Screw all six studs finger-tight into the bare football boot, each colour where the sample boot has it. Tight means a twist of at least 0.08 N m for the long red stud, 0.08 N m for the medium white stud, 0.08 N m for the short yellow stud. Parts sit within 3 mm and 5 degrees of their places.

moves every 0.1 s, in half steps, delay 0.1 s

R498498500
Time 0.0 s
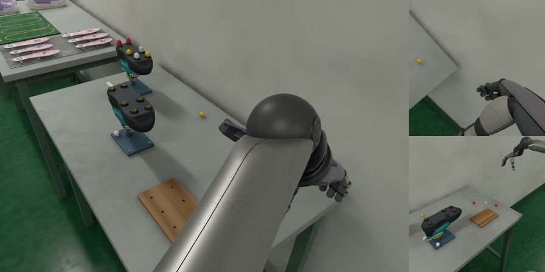C537 R535592329500600500585500553081t513490603i518589604m503589605r489590602e476563253

hold
Ri501500500r500491501
Rm501500500r500464495
R496498503i502500500m502500500r502447472
Rr502458456
Rr502483465
Rr501497483
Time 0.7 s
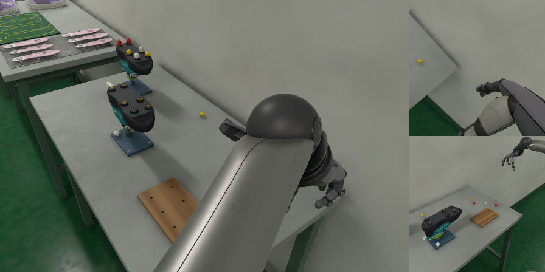C537 R534592329500600500585500553081t513490603i520589604m505589605r491534563e476563254

Rr500499494
Rt500501500i500499500m500499500r500500495
R489494506t500509501i500488501m500491500
R475488511t500512501i500485501m500488500
R451498523t500514501i500487500m500488500
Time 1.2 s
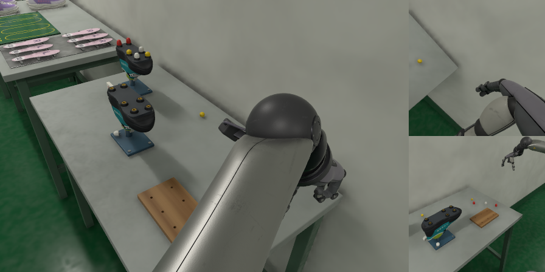C537 R533591329500600500585500553070t513497604i520578605m505582605r491534555e475562254

R430518536t500513500i500489500m500488500
R420548547500498500500t500512500i500488500m500488500
R420574553t500513500i500488500m500488500
R432598552500496500500t500510500i500495500m500489500
R450614547500496500500t500503500i500496500m500495500
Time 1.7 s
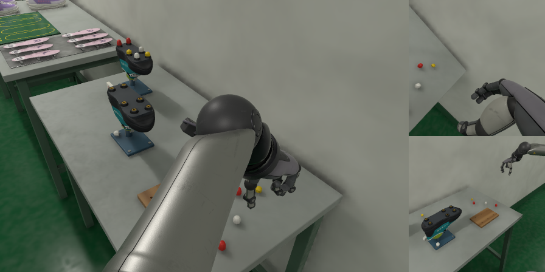C537 R519600338501600500584499554036t513515605i520562605m505565605r492534555e473560255

R465626541t500503500m500496500
R477630537500496500500t500502499i500497499
R481628535t500507499i500496499m500496499r500500498
R478618533t500501500i500499500m500499500r500500501e515518552
R478598529500498500500t500504499i500498500m500498499r500500499e511514549
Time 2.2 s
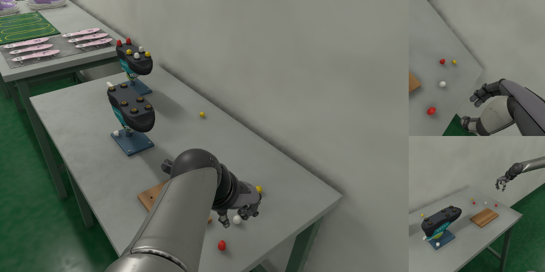C537 R512629347501600500583500556024t513521604i520557605m505558605r492534554e477564264

R479576525t500498500i500502500m500501500r500500501e508514543
R484554518i500502500e506512531
R489538512e503510522
R495520507e502506512
Re501504506
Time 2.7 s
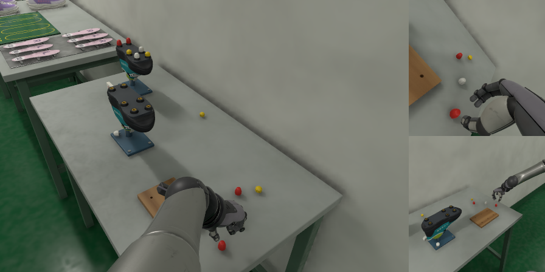C537 R509644351500600500582500557026t513520604i520559605m505559605r492534555e478566271

hold
R498500500
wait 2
R498510500
R498528500
R498542500t500502500m500499500
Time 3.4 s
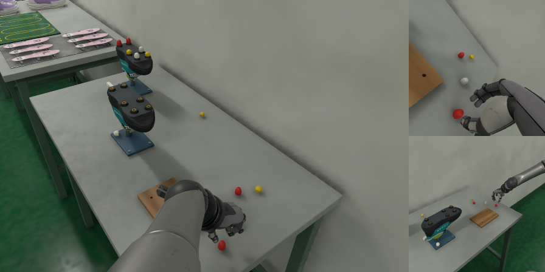C537 R509645351501600500582500557027t513520604i520559605m505559605r492534555e479567272

R498544500t500507499i500498500m500497499r500500498
R498534500t500504500i500496500m500496500r501500500
R498524498m500496501r500500501
R498514500t500502501i500496500m500497501r500500501
Ri500496500m500496500
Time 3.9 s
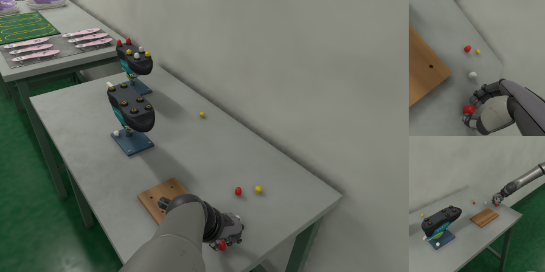C537 R509653351501600500582500557018t513524604i520555605m505555605r492534555e480570274

Rt500503501m500495500
Rt500504500i500496500m500495500
Rt500500499i500496500m500497500
Rt500503499i500501500m500499499
Rt500508498i500500499m500497498r500500499
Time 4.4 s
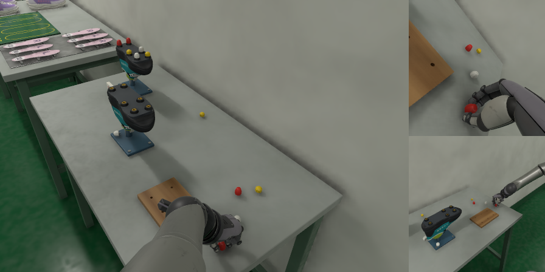C537 R509654351501600500582500557013t513525605i520551605m505550606r492534556e480570275

Rt501513497i499498499m500496498r500500497
R496498501t501513496i499495498m500494497
Ri499494499r500500498
Rr500500498
R498498500i499494498r500500498
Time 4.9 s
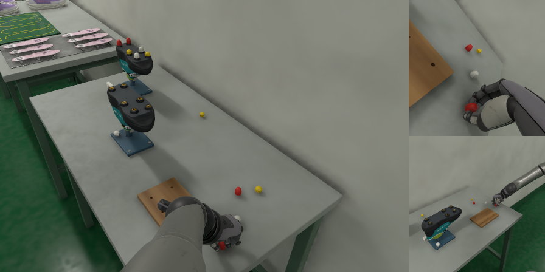C537 R508654351500600500582500557010t513528604i520552605m505550605r492534552e480570275

Rr500500498
hold
R498498500t500511497r500500498
R498492500e500492498
R498480500e500480500
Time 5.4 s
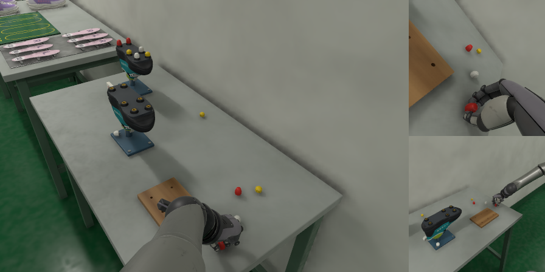C537 R508654351500600500582500557011t513528604i520552605m505550605r492534549e480570275

R498466500m499495498r500501498e500466500
R498452500e500456498
R498442500e497448496
R498440500e497446496
R498444500r500501499e500448498
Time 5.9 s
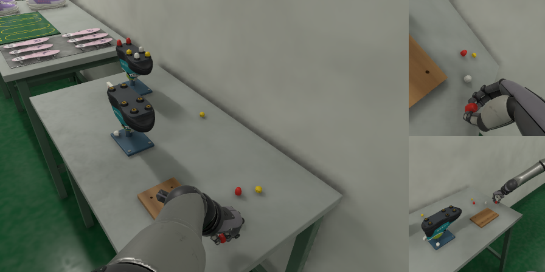C537 R508645351500600500582500557010t513528604i520552605m505550605r492535547e480560274

R498444500e500448498
R498446502e500448498
R498450502e500450500
R498450500e500450500
R498450500e500450500
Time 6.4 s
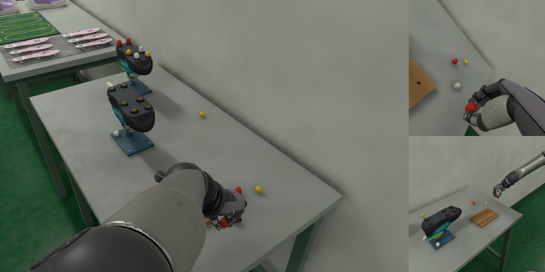C537 R508633351500600500582500557010t513528604i520552605m505550605r492536546e480549274

R498448500e500450498
R498450500e500452500
R498452500e500452500
R498452500e500452500
R498452500e500452500
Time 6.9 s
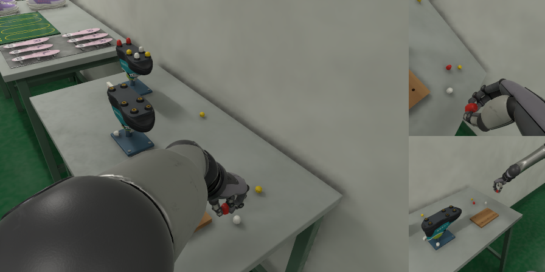C537 R508622351500600500582500557010t513528604i520552605m505550605r492536546e480538274

R498450500e500452500
R498452500e500452500
R498458500e502456502
R498472500e503464504
R498486502
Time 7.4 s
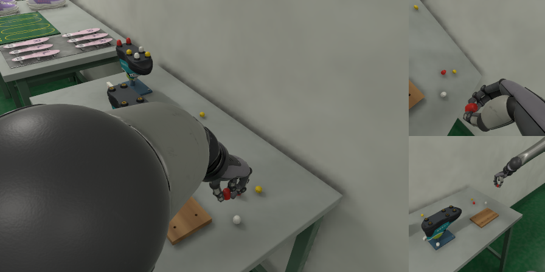C537 R508612351501600500582500557010t513528604i520552605m505550605r492536546e480528274

hold
hold
hold
hold
hold
R496486484500498500500
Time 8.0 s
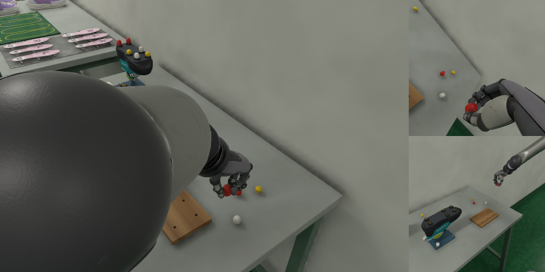C537 R508611351501600500582500557010t513528604i520552605m505550605r492536546e480527275

R493474465500496500500
R491460433500494500500
R491454404500490500500
R490452380500488500500
R486454369500486502500
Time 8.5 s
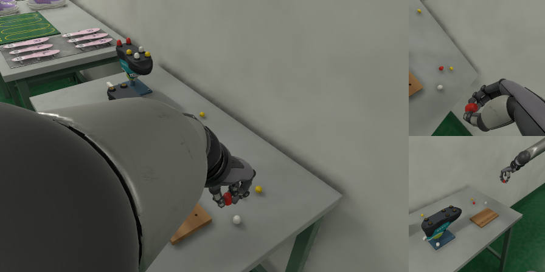C537 R507602333501600500579499562010t513528604i520552605m505550605r492536546e478522256

R486460371500486502500t500511496i499494498m501496499
R488466381500486502500
R491474400498488500500e468554369
R491482422498492500500e477570392
R493488446e488568423
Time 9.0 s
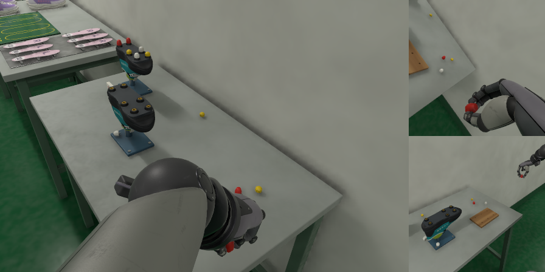C537 R505596310500600501573499568011t512528604i520552605m506550606r492536546e470530224

R495494466498498500500e493554448
R498496482498498500500
hold
hold
hold
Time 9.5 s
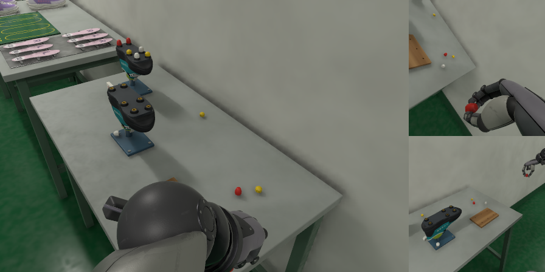C537 R505595306500600501572500569011t512528604i520552605m506550606r492536546e469537218

hold
Rt501510497m499494498 B502505504
B505513512
B509523521
B513532530
B516540537
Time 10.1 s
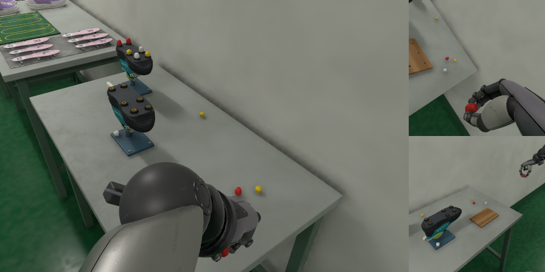C537 R502595317500600501569500572010t513528604i520552605m505550606r492536546e472537232

B518547544
B520553549
B522558554
B523562557
B523564559
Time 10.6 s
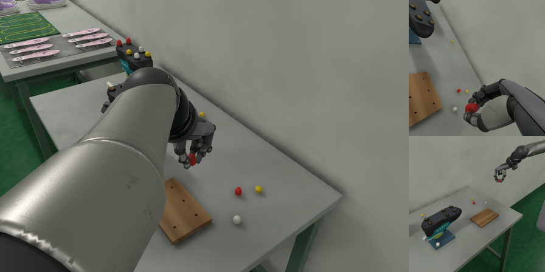C537 R486595373500600500553500585010t513528604i520552605m505550606r492536546e473537279

B523564559
B523563558
B523561556
B521557552
B519551547
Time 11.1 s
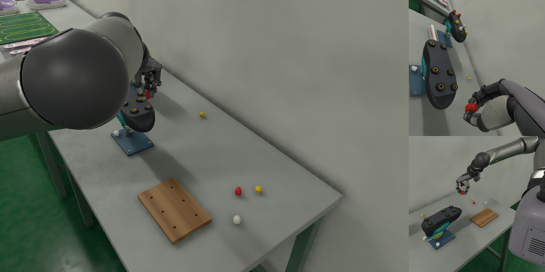C537 R455595427500600500534500594010t513528604i520552605m505550606r492536546e463537332

B517544541
B515537534
B511528527
B508519518
B504510509
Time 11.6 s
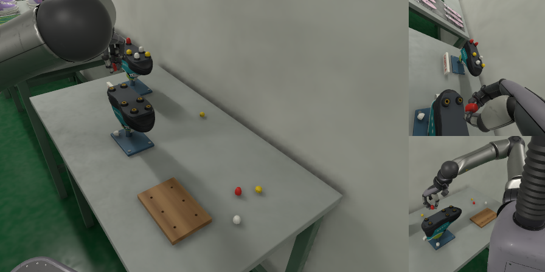C537 R435595452500600500523500597010t513528604i520552605m505550606r492536546e453537359

hold
hold
hold
hold
hold
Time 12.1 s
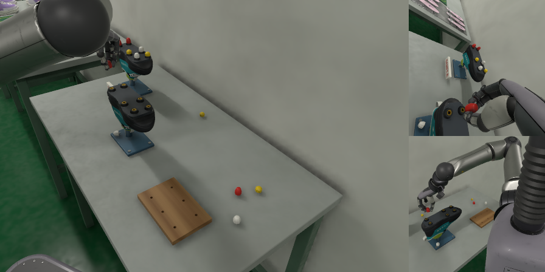C537 R434595453500600500522500598010t513528604i520552605m505550606r492536546e452537360

R496504519500512500500e499488524
R496512529500524500500e496480547
R493532521500538498500e495478555
R488550504500546498500
R490552485500542498500
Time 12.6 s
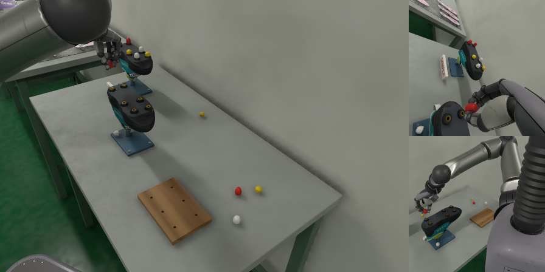C537 R432600456500600500541500591010t513528604i520552605m505550606r492536546e451534369

R493540479500530500500
R496522484
R497510492500506500500
hold
hold
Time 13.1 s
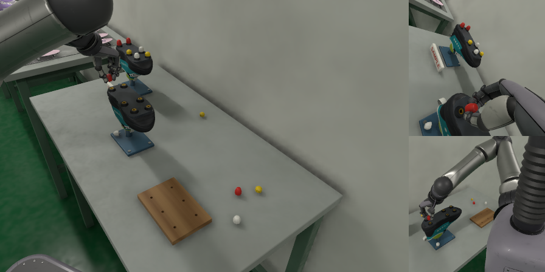C537 R432606453500600500553500585010t513528604i520552605m505550606r492536546e451534371

hold
R498508502t502514496i499492498m500492496
R499518504t502515495i499491497
R499524504t502516495
R498522502
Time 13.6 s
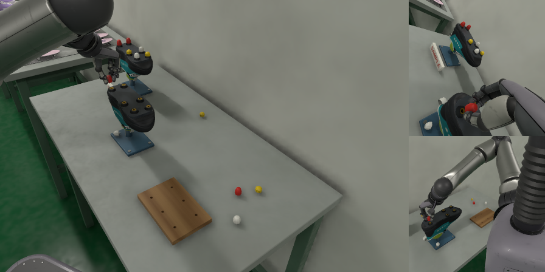C537 R432608454500600500553500585010t513528604i520551605m505549605r492536546e452534373

R498518500
R496512501
R496506501
hold
R498502500
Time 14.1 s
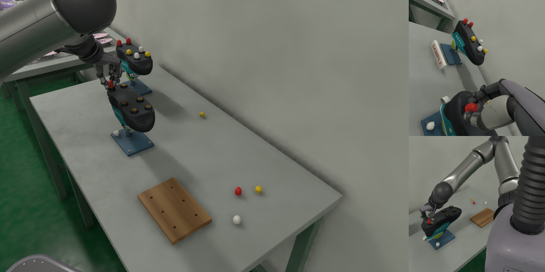C537 R432611454500600500553500585010t513528605i520551605m505549605r492536546e452534374

hold
hold
R498496500
R498490500
R498482500
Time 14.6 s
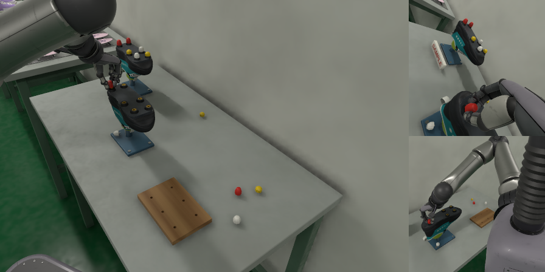C537 R432611454500600500553500585010t513528605i520551605m505549605r492536546e452534374

R498476500
R498474500
R498478500
R498486500
hold
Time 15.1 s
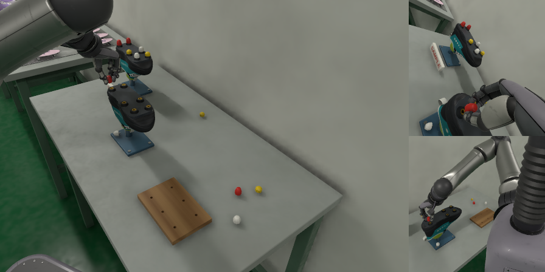C537 R432606454500600500553500585010t513528605i520551605m505549605r492536546e451533372

hold
R498498500
hold
R498500500
R500508502
R502518502
R502522502
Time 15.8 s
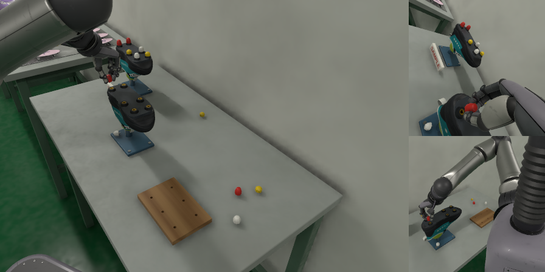C537 R432608454500600500553500585010t513528605i520551605m505549605r492536546e451533372

R500522502
R498518500
R498514500
hold
R498502500
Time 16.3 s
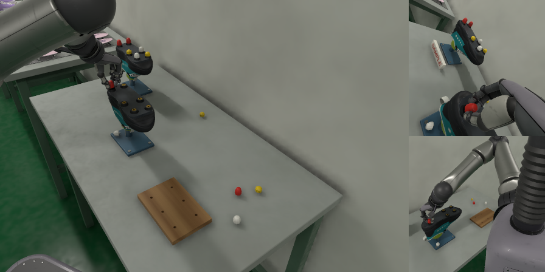C537 R432611454500600500553500585010t513527605i520551605m505549605r492536546e452534374

hold
hold
R498500500500550500500
R498500500500600500500
R496500503500634500500e454464625
R496500503500640498500
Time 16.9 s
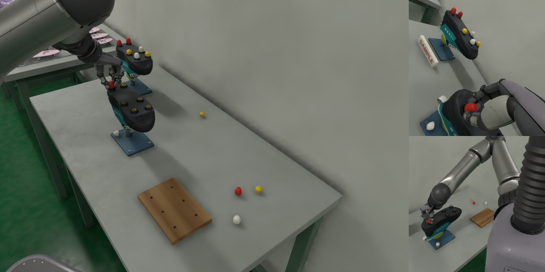C537 R432611454500600500586500551010t513527605i520550604m506549605r492536546e447530387

R496500503500642500500
R496500503500644498500
R496500503500644500500t503517494m499494497
R498500502500644500500
R498500502500644500500
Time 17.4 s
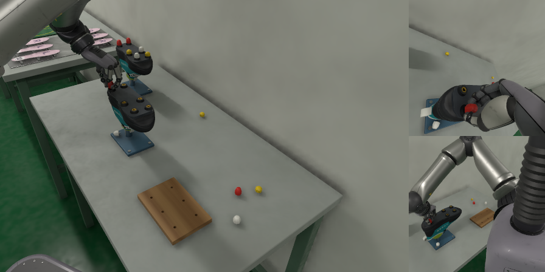C537 R431611454500600500589500455010t512528605i520550604m505549605r492536546e438530408

R498500502500644500500
R498500502500644500500
R498500500500644500500
R500500500500644500500
R500500500500642500500
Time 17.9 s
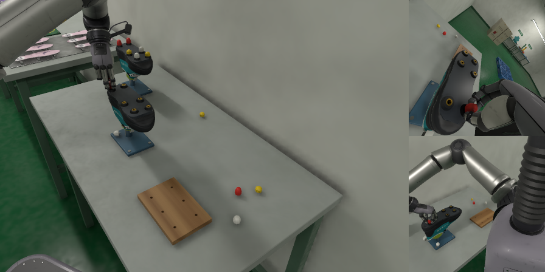C537 R430611455500600500499500400009t512528605i520551605m505549605r492536546e439537412

R500500500500642500500
R500500498500644500500e553522430
R500500498502644500500e564530405
R500500498502644502500
R499500496502644502500e554528378
